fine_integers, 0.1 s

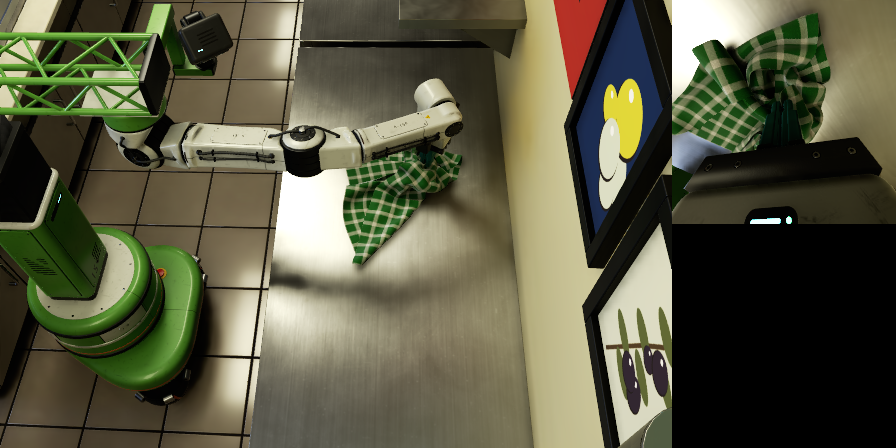R 984 117 970, 0 0 -100, 88 -48 0, 4. Camera 871 -967 2339, -7 54 -84, 100 6 -5
98428,11666,96976,-26959,-16082,38,375

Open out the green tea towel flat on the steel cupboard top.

98895,11426,94527,-26987,-16092,-18,0
